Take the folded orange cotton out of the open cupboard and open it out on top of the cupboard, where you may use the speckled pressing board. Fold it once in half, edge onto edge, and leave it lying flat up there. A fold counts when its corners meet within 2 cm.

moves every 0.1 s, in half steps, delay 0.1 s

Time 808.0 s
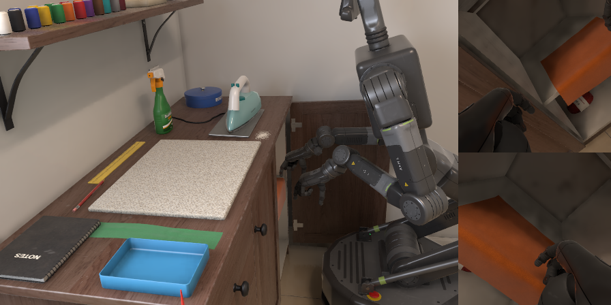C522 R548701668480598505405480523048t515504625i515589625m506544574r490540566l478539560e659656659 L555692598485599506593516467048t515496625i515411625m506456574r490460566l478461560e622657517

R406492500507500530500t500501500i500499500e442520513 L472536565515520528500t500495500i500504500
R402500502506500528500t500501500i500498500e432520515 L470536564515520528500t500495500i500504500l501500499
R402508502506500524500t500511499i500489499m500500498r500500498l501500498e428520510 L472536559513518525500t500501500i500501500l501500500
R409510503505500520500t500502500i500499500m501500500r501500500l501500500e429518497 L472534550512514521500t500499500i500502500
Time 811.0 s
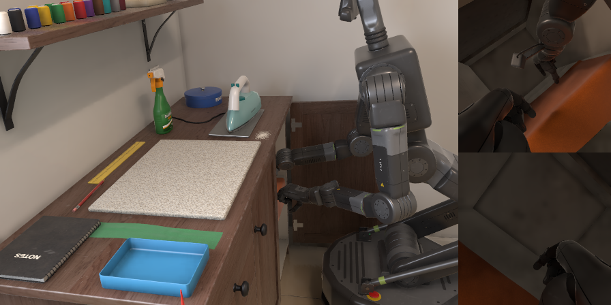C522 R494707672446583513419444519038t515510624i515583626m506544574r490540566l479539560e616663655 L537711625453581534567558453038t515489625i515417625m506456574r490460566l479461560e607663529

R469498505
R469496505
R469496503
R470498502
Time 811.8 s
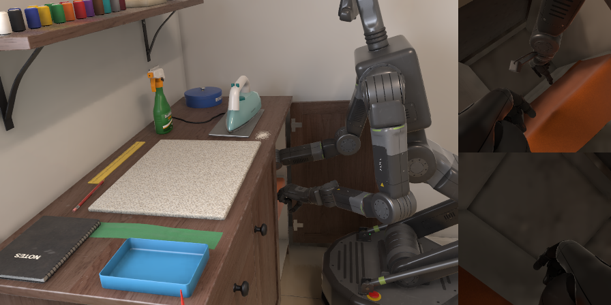C522 R483707674446583513419445519038t515510624i515583626m506544574r490540566l479539560e604661655 L537711625453581534567558453038t515489625i515417625m506456574r490460566l479461560e607663529

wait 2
R513492501
R527488501
R539490498
R541494495
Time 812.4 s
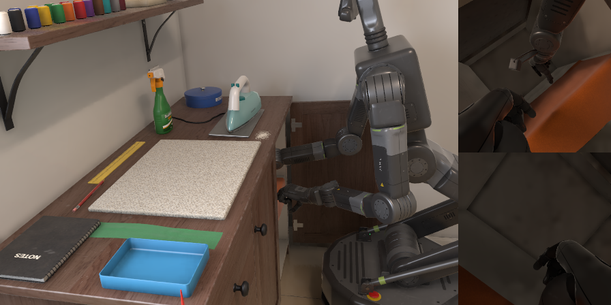C522 R484706674446583513419444519038t515510624i515583626m506544574r490540566l479539560e606662656 L537711625453581534567558453038t515489625i515417625m506456574r490460566l479461560e607663529

R537500494
R529504496
R516508497
R507508497
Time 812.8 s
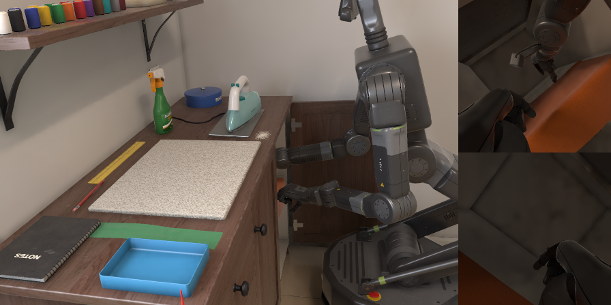C522 R491706673446583513419444519038t515510624i515583626m506544574r490540566l479539560e614663656 L537711625453581534567558453038t515489625i515417625m506456574r490460566l479461560e607663529

hold
R499500498
R500498500
R500498500
hold
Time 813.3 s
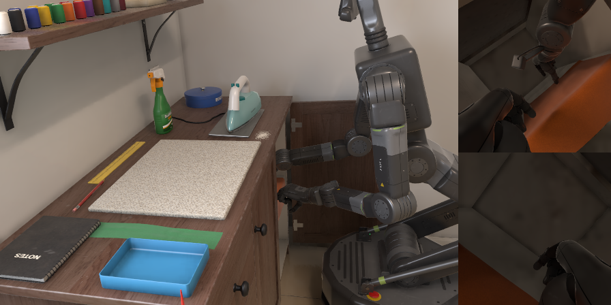C522 R493707673446583513419444519038t515510624i515583626m506544574r490540566l479539560e614663655 L537711625453581534567558453038t515489625i515417625m506456574r490460566l479461560e607663529

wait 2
R500500500
hold
R500500500
R502500499
R502502499
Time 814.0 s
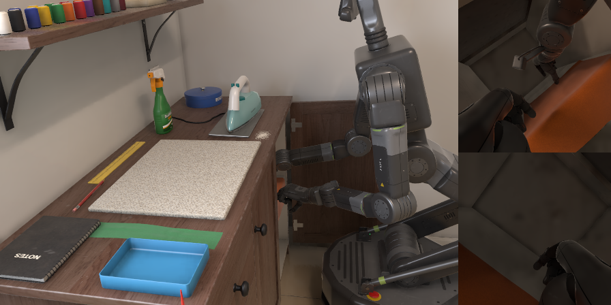C522 R493708673446583513419444519038t515510624i515583626m506544574r490540566l479539560e614663655 L537711625453581534567558453038t515489625i515417625m506456574r490460566l479461560e607663529

R502502499
R500502500
R500498500
hold
hold
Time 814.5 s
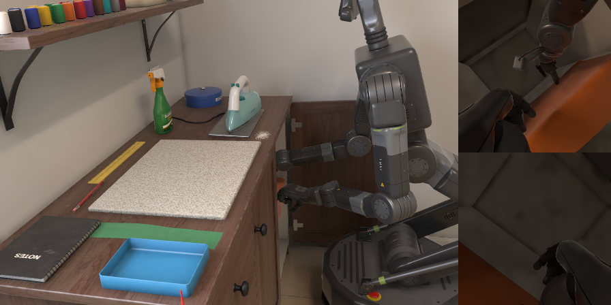C522 R493708673446583513419445519038t515511624i515583626m506544574r490540566l479539560e614663655 L537711625453581534567558453038t515489625i515417625m506456574r490460566l479461560e607663529

hold
Rt499499500
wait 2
R498498501
R496500500
R486500502
R475500503t500499500
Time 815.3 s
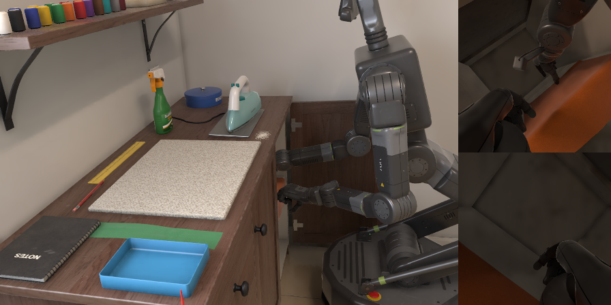C522 R492708673446583513419444519038t515510624i515583626m506544574r490540566l479539560e613663655 L537711625453581534567558453038t515489625i515417625m506456574r490460566l479461560e607663529

R467500504
R467500504
R467500504
R467498504
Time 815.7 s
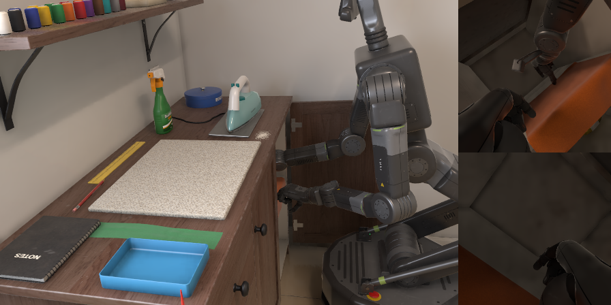C522 R487708674446583513419445519038t514511624i515583626m506544574r490540566l479539560e607662655 L537711625453581534567558453038t515489625i515417625m506456574r490460566l479461560e607663529

R467498504t501498501
R469498505
R479500503
hold
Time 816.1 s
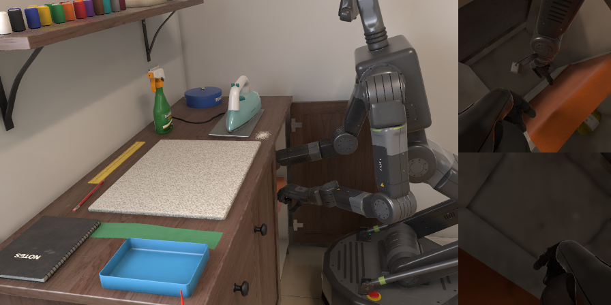C522 R480708674446583513419445519038t515511625i515583626m506544574r490540566l479539560e600660655 L537711625453581534567558453038t515489625i515417625m506456574r490460566l479461560e607663529

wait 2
Rt501497500
hold
Rt501497499
R500500500
R492500501
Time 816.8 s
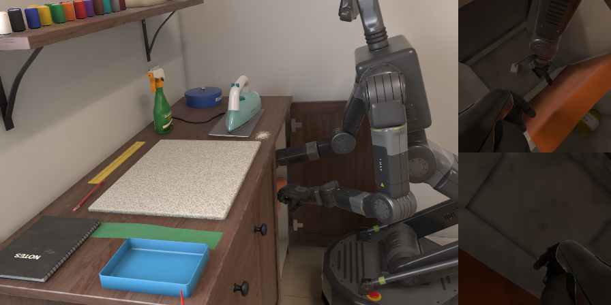C522 R479708675446583513419445519038t515511625i515583626m506544574r490540566l479539560e599660655 L537711625453581534567558453038t515489625i515417625m506456574r490460566l479461560e607663529

R482498504t500496500
R476500506
R477500508
R479502507t500498500
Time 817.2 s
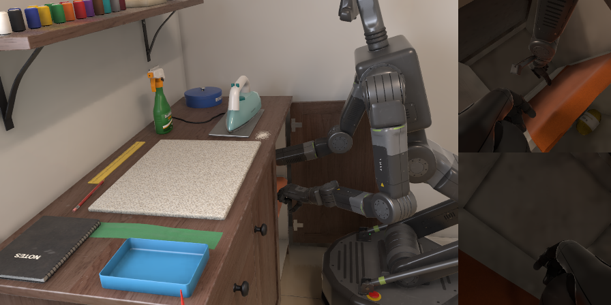C522 R477708675446583513419445519039t515509624i515583626m506544574r490540566l479539560e595658655 L537711625453581534567558453038t515489625i515417625m506456574r490460566l479461560e607663529

R483500506
R488498503
R496494502
R503484501t500499500
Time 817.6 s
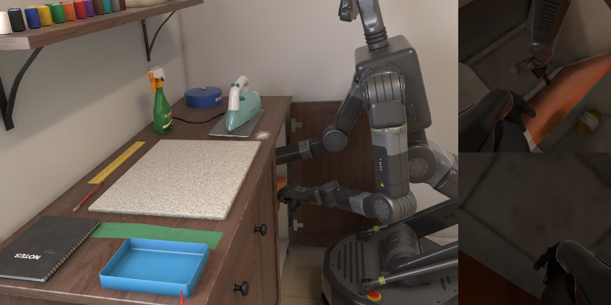C522 R472708676446583513419445519039t515509624i515583626m506544574r490540566l479539560e591656655 L537711625453581534567558453038t515489625i515417625m506456574r490460566l479461560e607663529

R506478499e518506516
R506478499t500501500e514504516
Rt500502500e506502508
hold
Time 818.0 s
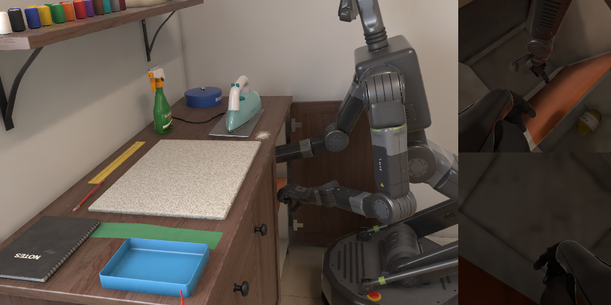C522 R473706676446583513419445519040t515508624i515583626m506544574r490540566l479539560e593657657 L537711625453581534567558453038t515489625i515417625m506456574r490460566l479461560e607663529

hold
hold
R543492489
R587488479
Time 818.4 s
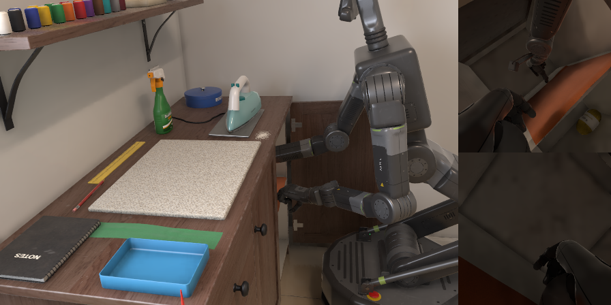C522 R473705676446583513419444519039t515510624i515583626m506544574r490540566l479539560e593657658 L537711625453581534567558453038t515489625i515417625m506456574r490460566l479461560e607663529

R617492472
R617494472
R617502472e618514484
R613504473e614506480
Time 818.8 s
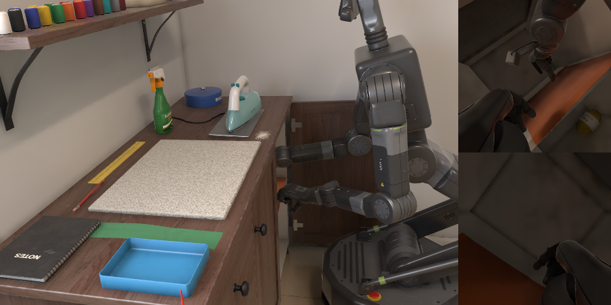C522 R495704671446583513419444519039t515510624i515584626m506544574r490540566l479539560e614663657 L537711625453581534567558453038t515489625i515417625m506456574r490460566l479461560e607663529

R595508477e592500476
R573512483e567498474
R543516489e538498477
R520516495e514500483
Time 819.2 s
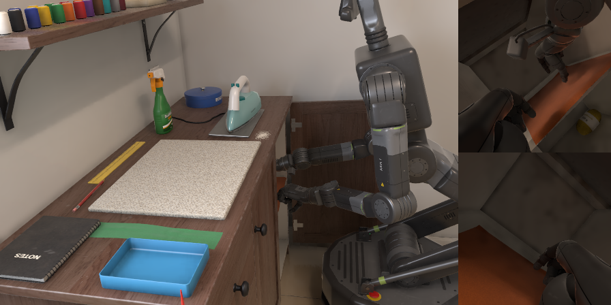C522 R512706667446583513419444519039t515510624i515584626m506544574r490540566l479539560e633664653 L537711625453581534567558453038t515489625i515417625m506456574r490460566l479461560e607663529

R505514498e501500488
R504510498e499500494
R504504500
R508500499
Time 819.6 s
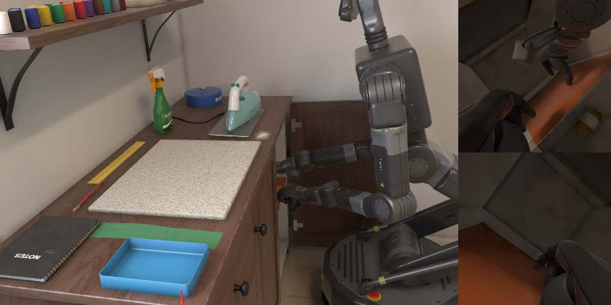C522 R514708667446583513419444519038t515510624i515584626m506544574r490540566l479539560e635663650 L537711625453581534567558453038t515489625i515417625m506456574r490460566l479461560e607663529

R510500498
R512498497
R510496498
R506492499t499498501
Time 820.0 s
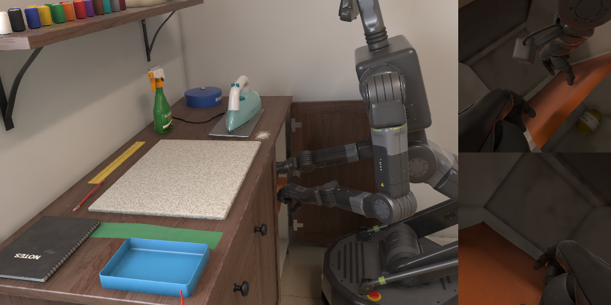C522 R515708667446583513419444519037t515512624i515584626m506544574r490540566l479539560e637663650 L537711625453581534567558453038t515489625i515417625m506456574r490460566l479461560e607663529

R505484502
R505478502
R504482500
hold
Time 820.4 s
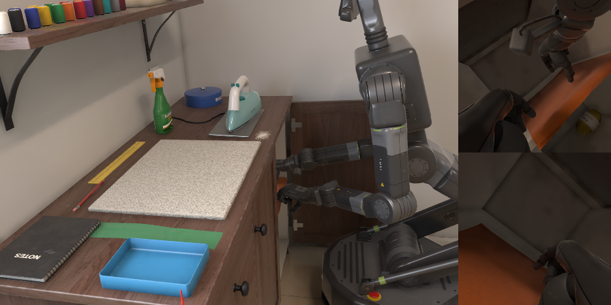C522 R517706667446583513419444519039t514510625i515584626m506544574r490540566l479539560e638663652 L537711625453581534567558453038t515489625i515417625m506456574r490460566l479461560e607663529

R500496500
R500498500
hold
Re500500504
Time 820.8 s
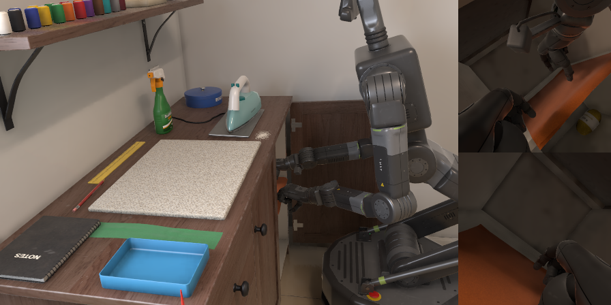C522 R517705667446583513419444519039t514510625i515584626m506544574r490540566l479539560e639663652 L537711625453581534567558453038t515489625i515417625m506456574r490460566l479461560e607663529

Re502498519
Re501498532
Re501496541
Re501496546
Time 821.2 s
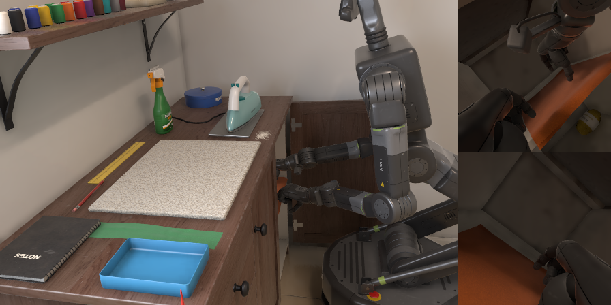C522 R517705667446583513419444519039t514510625i515584626m506544574r490540566l479539560e639663655 L537711625453581534567558453038t515489625i515417625m506456574r490460566l479461560e607663529

R515496509505504502500e512494536
R548490529514512507500e546490499 L501502502
R580488547522518510500e573486472 L501504502501500502500
R594494552525520511500e578480483 L501506502504500505500
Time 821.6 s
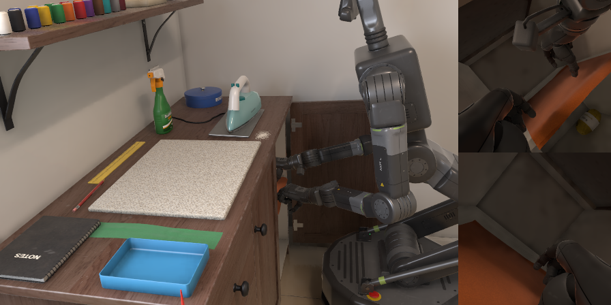C522 R522704671445581520422441520039t514510625i515584626m506544574r490540566l479539560e642661661 L537712626453581534567558453038t515489625i515417625m506456574r490460566l479461560e607663529

R592502553525518511500e568476515 L499508503506500508500
R586512551525516513500e556472543 L498514505508500512500
R583524548524514514500e541474552 L497516508508500514500
R565538539521510513500e516484541 L493518510510502513500e468502512
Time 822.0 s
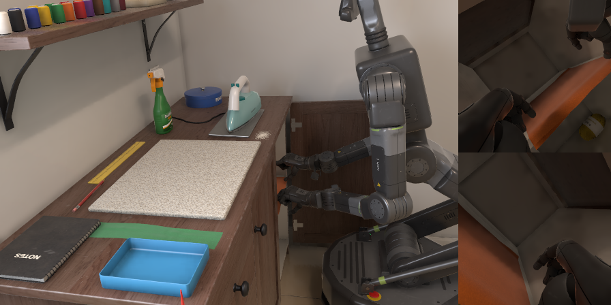C522 R540705682442571540429432518039t514510625i515584626m506544574r490540566l479539560e656657662 L537714626448577537563564456038t515489625i515417625m506456574r490460566l479461560e604663529

R542548530516508511500 L488518512510502513500
R517556519512506508500 L483518516509502511500
R503558512509506505500 L481516517507500510500
R496538506505504502500 L488508512504500505500
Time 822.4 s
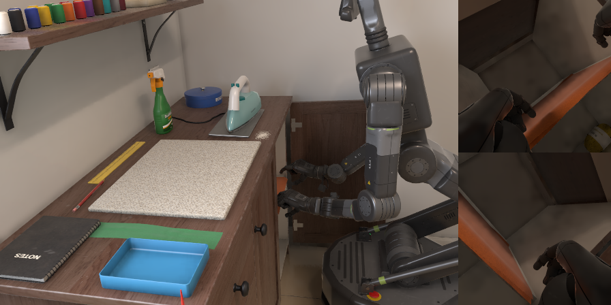C522 R547714688440562550435425514039t514510625i515584626m506544574r490540566l479539560e656655669 L534717629442570542556572459038t515489625i515417625m506456574r490460566l479461560e597664532

hold
hold
L501500497
hold
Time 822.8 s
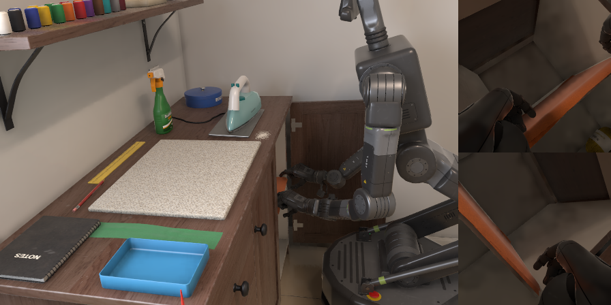C522 R547718689440561551435425514039t514510625i515584626m506544574r490540566l479539560e652657669 L533718631440568543555573460038t515489625i515417625m506456574r490460566l479461560e594664535

R494498501 L494500501
R482494504 L480498505
R472492506 L468498508
R468492508 L464498507
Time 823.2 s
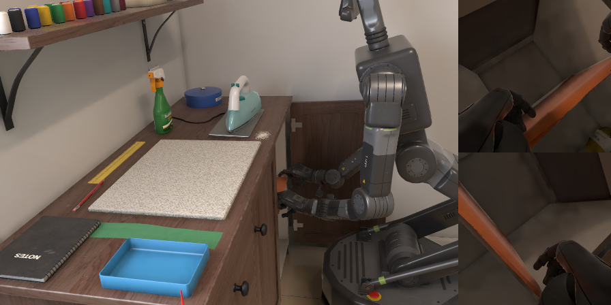C522 R546717689440561551435425514039t514510625i515584626m506544574r490540566l479539560e651657669 L532718631441568543555573460038t515489625i515417625m506456574r490460566l479461560e593664535

R470492507 L468498506
R475490507 L472496506
R482488504 L482492504
R490488502 L492488501
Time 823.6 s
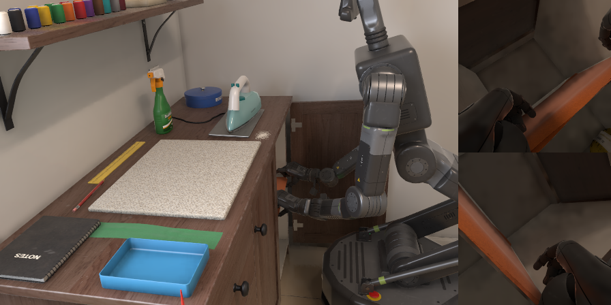C522 R540716690440561552435425514039t514510625i515584626m506544574r490540566l479539560e648658669 L525718632441568543555573460038t515489625i515417625m506456574r490460566l479461560e589663538

R497486499 L501484497
R502484499 L505482496
R502482499 L507478497
R500480500 L505478498
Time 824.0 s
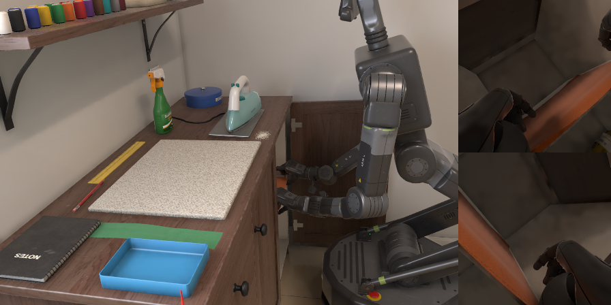C522 R539713691440561551435425514039t514510625i515584626m506544574r490540566l479539560e648658669 L525715632441568543556573460038t515489625i515417625m506456574r490460566l479461560e590663537

R499478498 L502476499
R499476498 L500474500
R500482500 L500478500
R500488500
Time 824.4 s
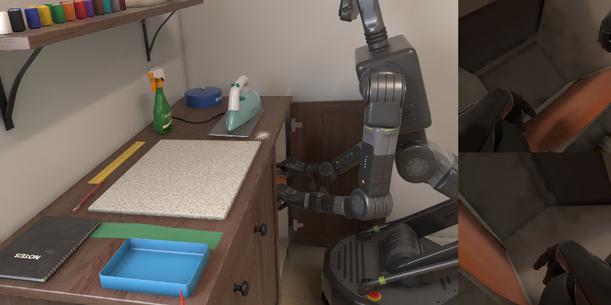C522 R539710691440561551435425514039t514510625i515584626m506544574r490540566l479539560e650658669 L525711632441568543556573460038t515489625i515417625m506456574r490460566l479461560e592664535

hold
hold
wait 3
R499500498
hold
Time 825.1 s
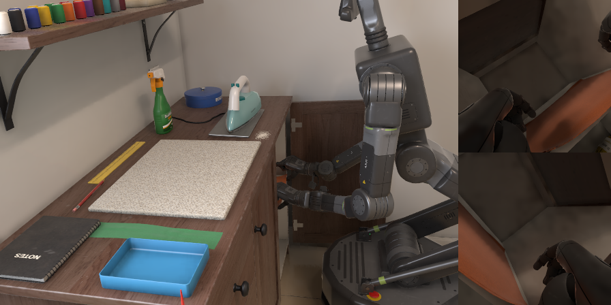C522 R539709691440561551435425514039t514510625i515584626m506544574r490540566l479539560e651657669 L525709632441568543555573460038t515489625i515417625m506456574r490460566l479461560e593664534

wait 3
Ri500497500 L502500499t500497500i500503500
R501500497t501502500i500495500 L504502498t500496500i500505500
R504502498 L505502498t500496500
R505502498i500495500 L505502496t500496500i500505500
